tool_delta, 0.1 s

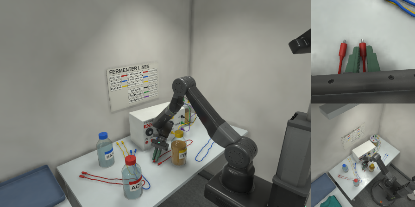R -24 757 1039, -35 77 -54, -84 0 54, 12. Base. Camera 1537, -1 33 94, 100 3 0

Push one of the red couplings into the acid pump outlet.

R524502500499500502488 B500500500
